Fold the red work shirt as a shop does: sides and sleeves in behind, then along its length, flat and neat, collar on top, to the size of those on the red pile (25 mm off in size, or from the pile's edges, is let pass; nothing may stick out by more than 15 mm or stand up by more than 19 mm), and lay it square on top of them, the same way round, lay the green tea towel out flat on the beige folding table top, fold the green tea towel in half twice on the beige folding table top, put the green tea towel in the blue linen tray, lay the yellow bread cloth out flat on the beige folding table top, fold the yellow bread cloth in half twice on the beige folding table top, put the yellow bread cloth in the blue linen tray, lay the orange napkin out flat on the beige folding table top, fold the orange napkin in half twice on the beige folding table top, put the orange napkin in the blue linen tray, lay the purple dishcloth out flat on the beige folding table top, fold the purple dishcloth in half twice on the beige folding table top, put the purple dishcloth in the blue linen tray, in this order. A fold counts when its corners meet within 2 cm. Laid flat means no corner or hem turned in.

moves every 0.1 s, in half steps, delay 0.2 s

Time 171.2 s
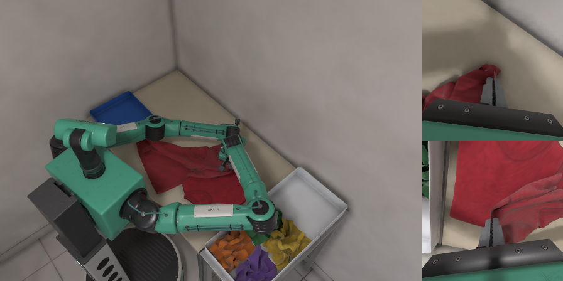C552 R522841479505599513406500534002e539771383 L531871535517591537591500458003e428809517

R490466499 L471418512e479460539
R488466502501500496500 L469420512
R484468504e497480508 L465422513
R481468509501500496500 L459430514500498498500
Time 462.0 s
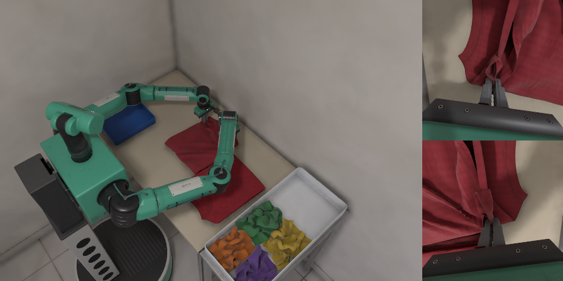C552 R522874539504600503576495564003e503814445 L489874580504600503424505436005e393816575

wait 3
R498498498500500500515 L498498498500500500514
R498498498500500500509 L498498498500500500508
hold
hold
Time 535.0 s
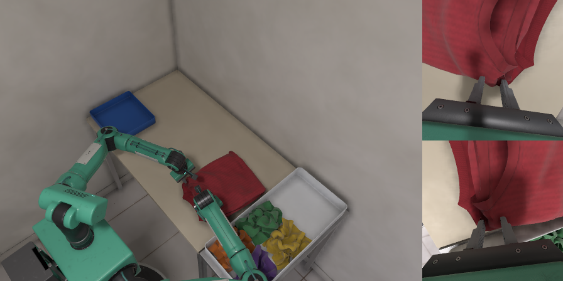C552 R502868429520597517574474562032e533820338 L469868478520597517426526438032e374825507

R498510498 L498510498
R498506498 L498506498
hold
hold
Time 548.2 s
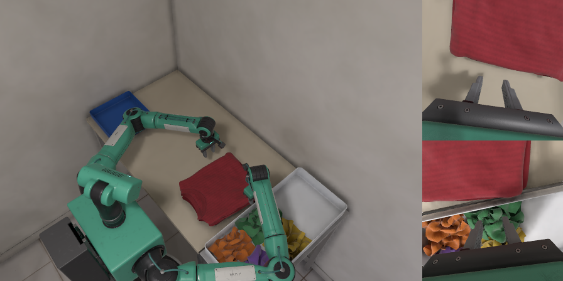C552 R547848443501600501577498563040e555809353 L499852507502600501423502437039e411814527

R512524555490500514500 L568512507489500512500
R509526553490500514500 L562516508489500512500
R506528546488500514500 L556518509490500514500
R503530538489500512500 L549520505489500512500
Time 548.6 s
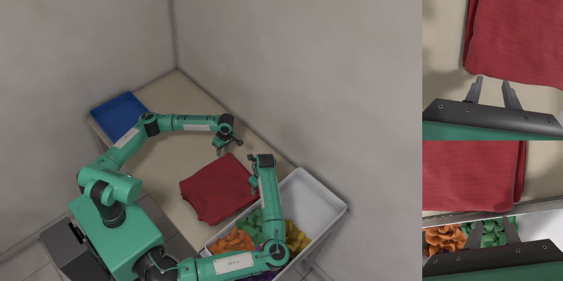C552 R551852455491599493576511564040e552810368 L514854508492599492424489436039e429814518

R504530530493500507500 L537522503495500507500
R503528522 L525524503498500502500
R500524512500500500500 L512524502e524500481
R499520504 L502522502
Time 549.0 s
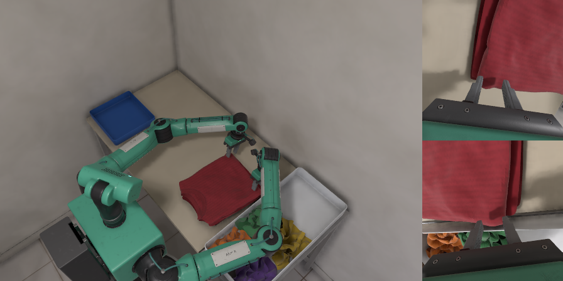C552 R552858462484598486575521563040e548812377 L524859509484598486425479437039e439813511

R498514500 L498514500
R498510498 L496510499
hold
hold
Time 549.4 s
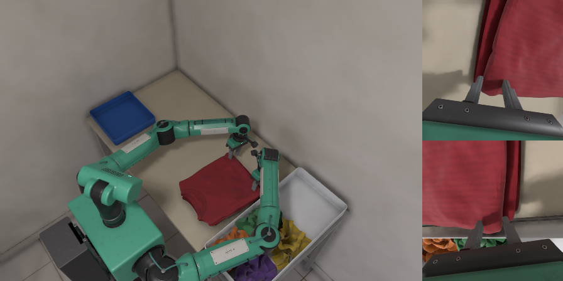C552 R552863464484598486575522563040e547814379 L525863510484598486425479437039e441814509

hold
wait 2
R500500498 L498500498
R500504498 L498502498
R498508498 L498508498
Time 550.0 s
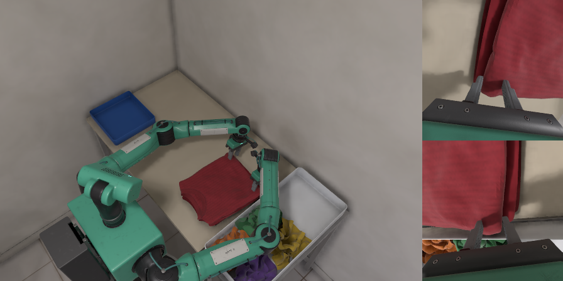C552 R552864464484598486575521563040e547814379 L525864510484598486425479437039e441814509

R498512500 L498512498
R498516500 L500516498
R500518500 L500518498
R500520498 L498520498
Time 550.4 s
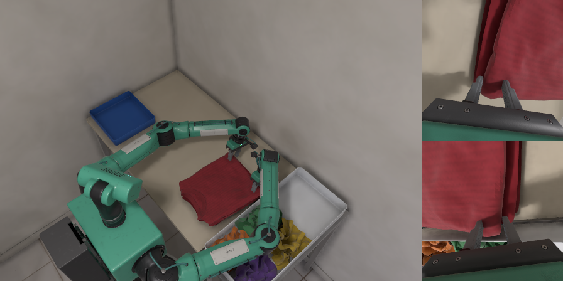C552 R552866464484598486575521563040e547815379 L525866510484598486425479437039e441815509

R500518498 L498520498
R498518498 L498518500
R498514500 L498514500
R498510500 L498510500
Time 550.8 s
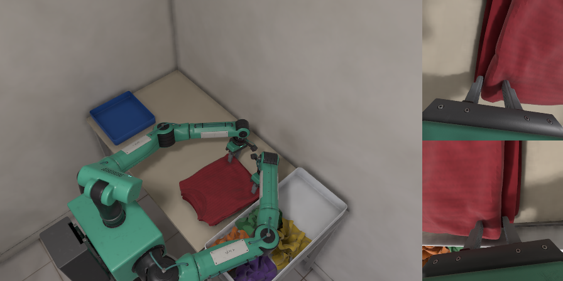C552 R553870464484598486575521563040e547817379 L526871510484598486425479437039e441818508

R498506498 L498508500
hold
hold
hold
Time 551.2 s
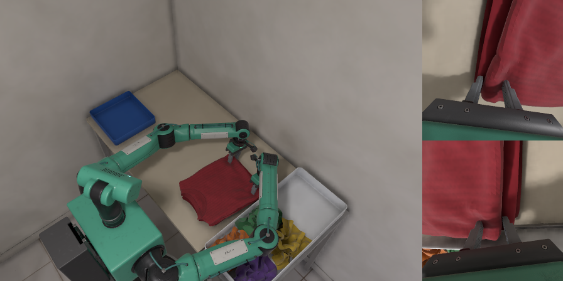C552 R552872464484598486575521563040e546818380 L526872510484598486425479437040e441819508

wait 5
R500502500500500500493 L498504500502500500493
hold
R498502498 L498506500
L498506500
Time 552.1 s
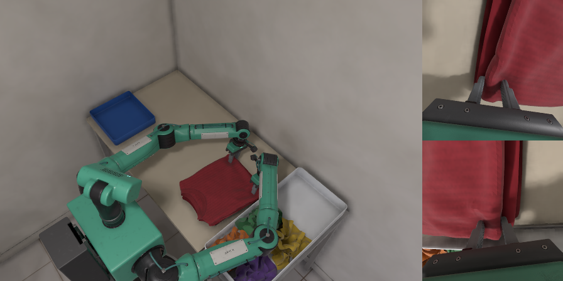C552 R552872464483598486575522563033e546818380 L525872510483598486425478437033e442819508

hold
R500502498500500498493 L498506500500500498493
R498502498
R498504498 L496508501
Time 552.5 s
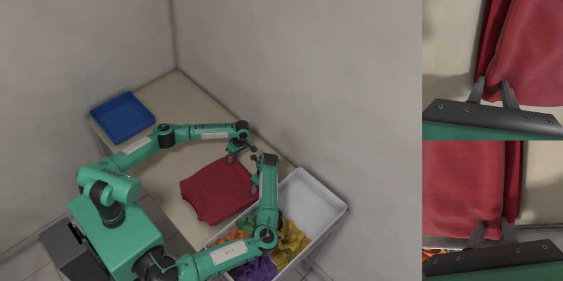C552 R552872464483598486575522563027e546818380 L525872510483598486425478437027e442818508

L498508500502500500500
L498508500
R498504498500500500493 L498508500502500500493
hold
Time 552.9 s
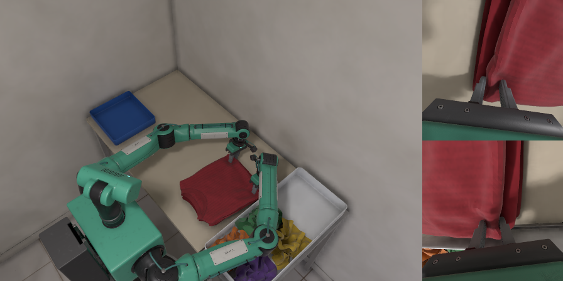C552 R552872464484598486575521563026e546818379 L525872509483598486425478437027e441819508

R498506498500500500492 L496510501502500498492
L496508499
R498508498502500500494 L496512501500498500492
L496512501
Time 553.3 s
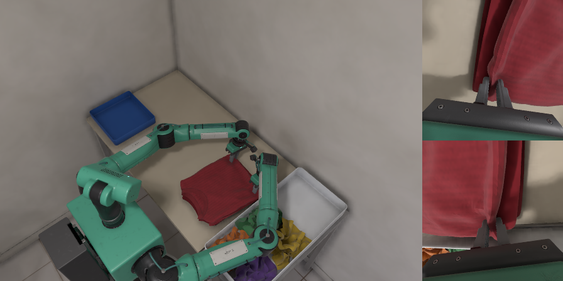C552 R552871464483598486575522563014e546818379 L525871509484598486425479437015e441819508

R498508498500500500495 L496512501500500500495
R496508499500500498495 L494512501502500500495
R496510499500500498495
R498508498500500500495
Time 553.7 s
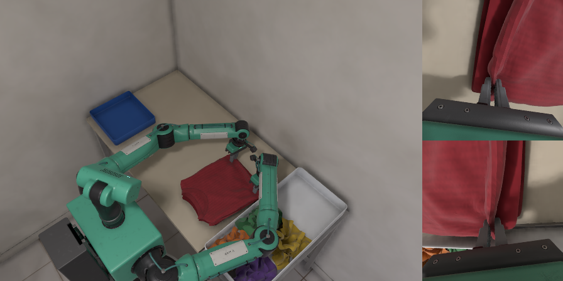C552 R552871463483598486575522563009e547818379 L525871509484598486425479438008e441819508

hold
R498510500
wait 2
R498508500 L496510503
R498506500 L496508503
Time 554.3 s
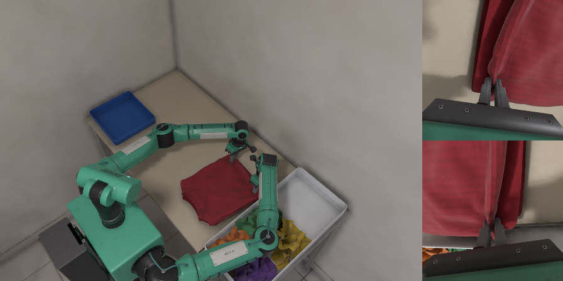C552 R551871463483598486575521563008e547818379 L525871509484598486425479437008e441819508

R498502502 L496504503
R497498505 L495498505
R497494506 L493496507
R497494508 L493494507
R497494510 L493492505
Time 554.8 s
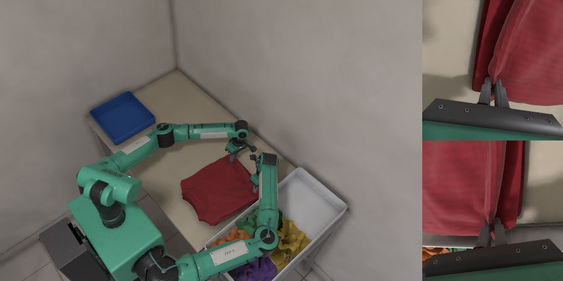C552 R552870464484598486575522563008e547818379 L525870509484598486425479437008e440818509

R498494512 L493492505
R498496512 L491494507
R498498512 L491496507
R499498508
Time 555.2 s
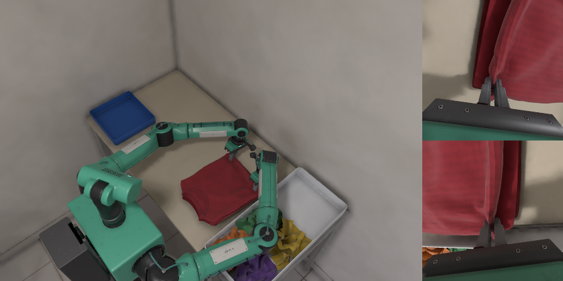C552 R552869466484598486575522563007e546817382 L524869511484598487425479437008e439818510

R499498504
hold
hold
hold
R498500500496500503500 L498500500497500505500
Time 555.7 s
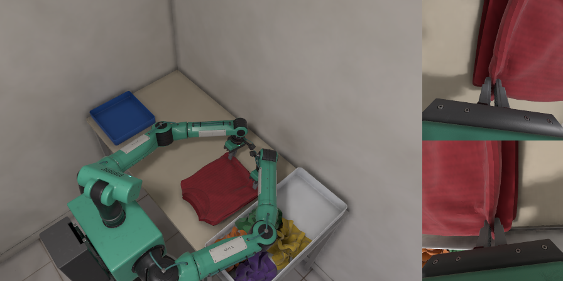C552 R552869468484598486575521563007e545816383 L523869511484598487425479437008e439818510

R498500500493500507500 L500500500493500509500
R500502500490500514500 L500502502489500512500
R500502500488500516500 L500502502488500516500
R500502500488500514500 L500502502488500514500
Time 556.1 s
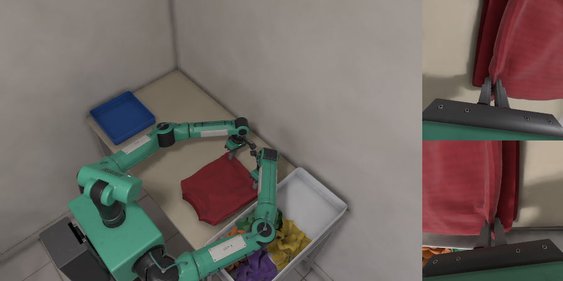C552 R552869468480597483574526562007e544816385 L523869512480597483426474438008e441818509

R500502500491500509500 L500500498491500511500
R498500498495500507500
hold
hold
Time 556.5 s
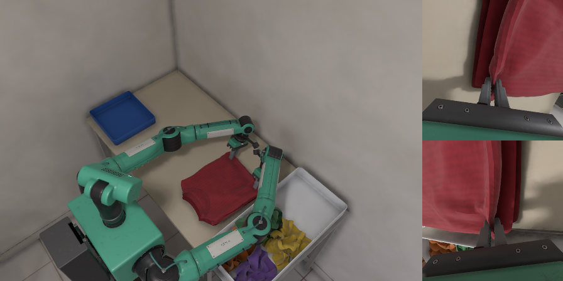C552 R552869468471593476571537560007e540816391 L524870512471593476429462441008e449816501

hold
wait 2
L494500499
hold
hold
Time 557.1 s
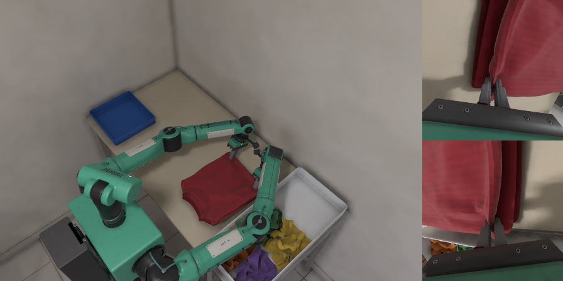C552 R552869468471592476571538560007e540816392 L524870512471593476429463440008e449816501

hold
R498502498500500500514 L498500498498500500515
R498500498500500500511 L498500498498500500510
hold
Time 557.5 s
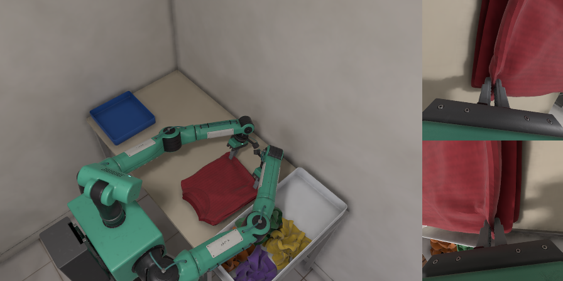C552 R552869468471592476571538560010e540816392 L524870512471593476429463440008e449816501

hold
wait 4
L495498497
hold
hold
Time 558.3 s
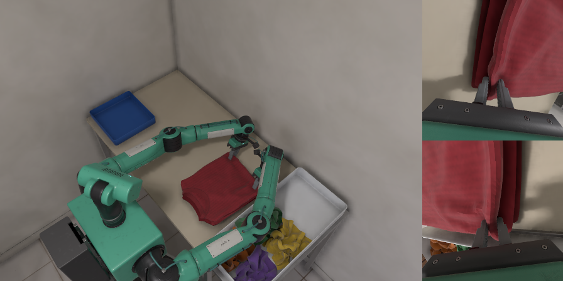C552 R552870468471592475571538560018e540816392 L524870512471592475429462441018e449816500

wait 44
L495496497
hold
hold
hold
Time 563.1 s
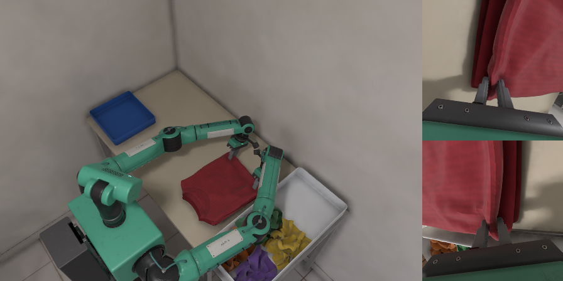C552 R552870468471592475571538560018e540816392 L524870512471593475429462441018e449816501

R500500500 L498498498
R502500502 L500498500
R505498503 L505498503
R507496505 L507498505
R511496509 L509498507
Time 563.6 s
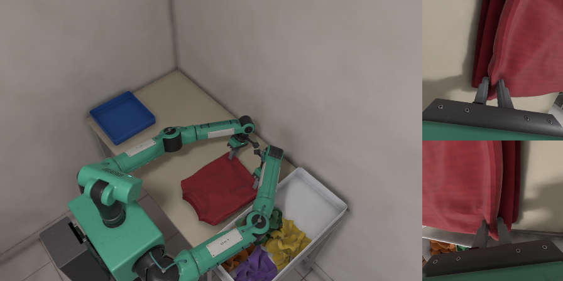C552 R553870469471592475570538560018e539816393 L524870512471592475429462441018e449816500

R514498510500500498500 L510496511502500500500
R514498510502500498500 L512496511
R514496510503500495500 L509496509504500497500
R515494510505500493500 L509494505507500493500
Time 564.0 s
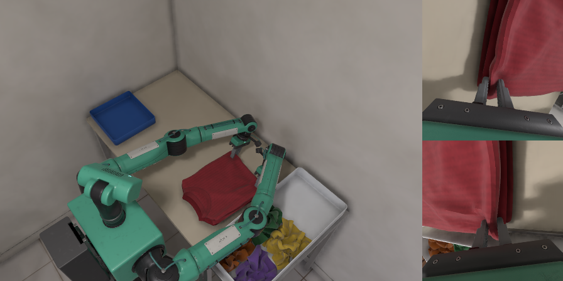C552 R555870471471592475571538560018e537815397 L527870515471592475429462441018e455814494

R516494512507500491500 L508492511509500491500
R514488512509500489500 L506490513509500491500e482502529
R515482506509500489500 L500482514509500491504
R516472502512500486500 L492474515510500486500e439504587
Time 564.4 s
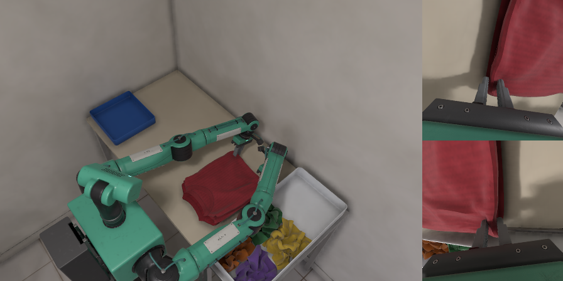C552 R559869474475595479572533561018e535814399 L531869518476595479427468439018e462810484

R516462498514500484504 L488460516512500482500
R517458490514500484500 L480456519514500482500
R520456481514500484500 L472458520514500484500
R528454472512500486500 L463458525512500486500
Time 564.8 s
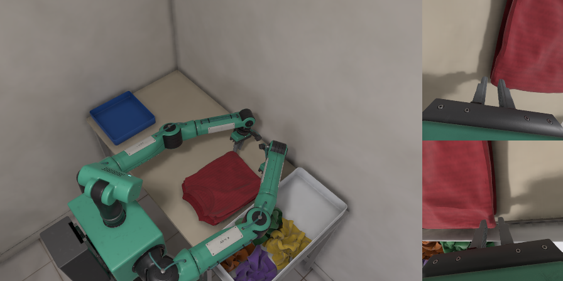C552 R563863474485598487575519563022e540811394 L530863522485598487425480437022e450810501

R534458465509500491500 L449462529509500489503
R538464454507500493500 L436468531505500491500
R543468448505500495505 L426472534503500494500
R548470441503500495500 L418476535503500495500e422494547
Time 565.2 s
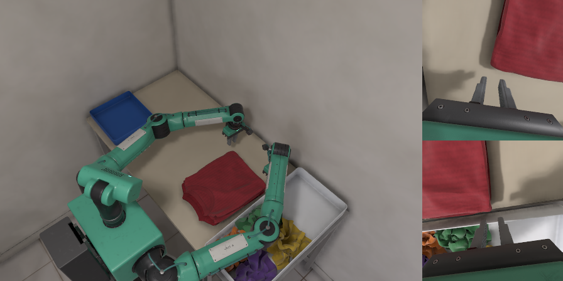C552 R569855468494600495576508564022e546807383 L522855527494600496423493436025e434809515

R548472441503500495500 L416476538504500497505
R543474446503500495500 L422480535502500498500
R536478453503500495503 L435482529501500496500
R525484464 L452490521
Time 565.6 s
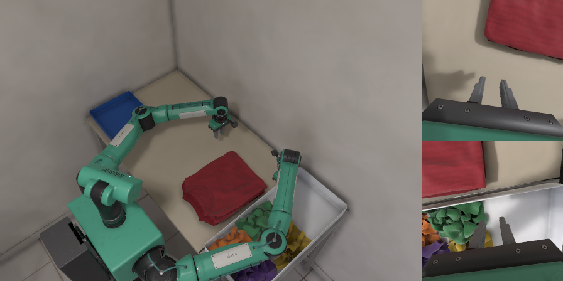C552 R581848456498600498576502565027e552804368 L504850536498600499423498436030e412808527

R515490478 L469494512
L486496504500500500500
R501498496
hold
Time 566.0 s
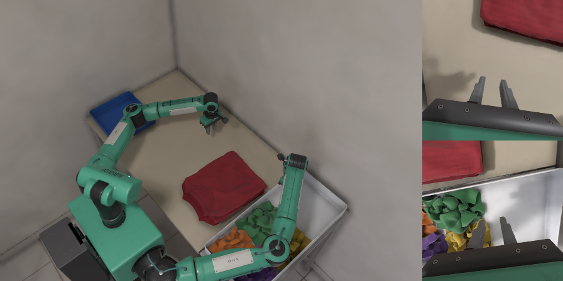C552 R585846450499600499576501565030e553803363 L496849540500600499423499436030e405808530

hold
hold
hold
L500498498
R497498496
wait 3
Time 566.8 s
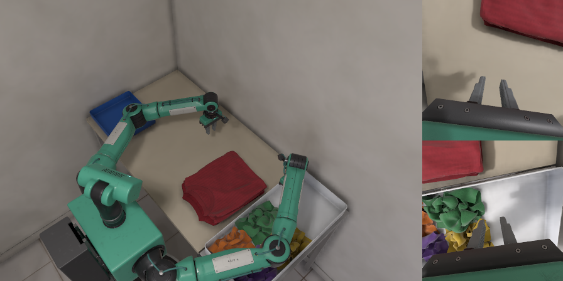C552 R585846450499600499576501565030e553803363 L497849539500600499423499436030e405808530

R500494498 L498494500
R500484498e499486506 L498484500e508482497
R498468498e499470506 L500468498e508466497
R498454498e499456506 L499452496e508452497
R498446498e499450508 L497446496e508450497
R498436498e497446508 L498436498e508446497
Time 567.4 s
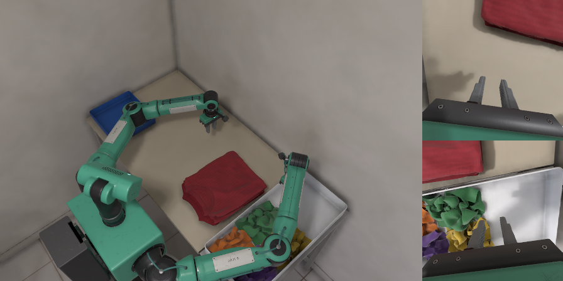C552 R585843450499600499576501565030e553800363 L497845540500600499423499436030e405804530

R498440498e497450508 L498442500e508450497
R498448498e499454506 L498448498e508454497
R498452498e499454508 L498452498e508456497
R498450498e499454508 L498450498e508454497
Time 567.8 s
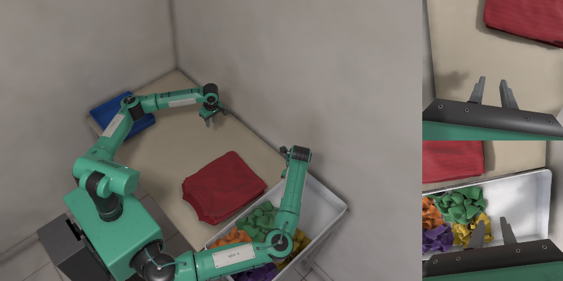C552 R585831450499600499576501565030e553789363 L497833540500600499423500436030e405793530

R498452498e499454506 L498452498e508454497
R498462498e499460506 L498462498e508458497
R500476498e499472506 L500476498e506472497
hold
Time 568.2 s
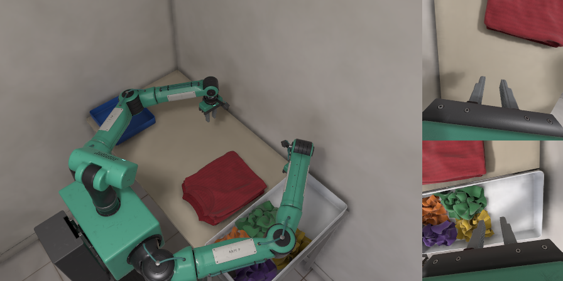C552 R585821450499600499576501565030e553779363 L497823540500600499423499436030e405783530

hold
hold
hold
hold
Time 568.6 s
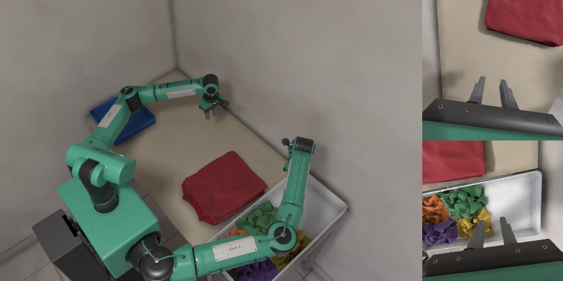C552 R585818450499600499576501565030e553775363 L497821540500600499423499436030e405780530

R487500496502500498500 L493500491
R477506493 L490504483502500500500
R460514485502500498500 L484512468504500497500
R443522482504500497500 L478518455503500495500
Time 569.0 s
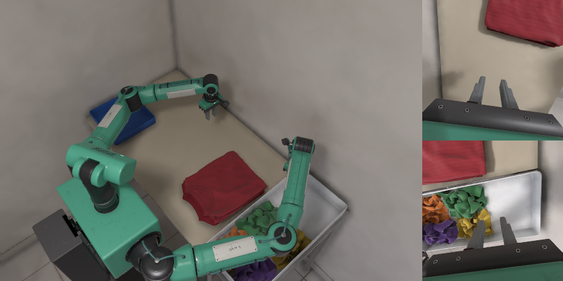C552 R584818450500600500576500565030e554775362 L497821539500600499423499436030e404780530

R426530476505500495500 L470526440503500495500
R416532473505500495500 L466528432503500495500
R410536474505500495500 L464530428503500495500
R410538474503500495500 L464532428503500495500e470516504
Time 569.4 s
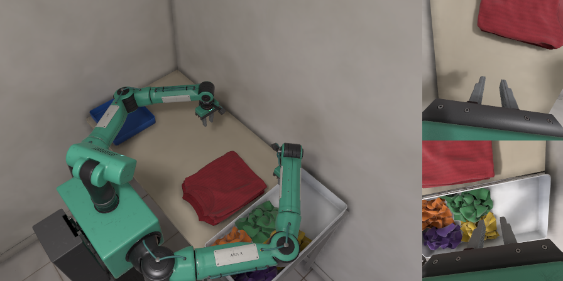C552 R573823447503600502576497565030e555779354 L492825531502600502423503436030e398783531

R410538476503500495500 L464532430503500495500
R410536476503500495504 L466532432505500493505
R410536474506500497500 L465532432505500493500
R410536474506500497500 L464532428503500495497
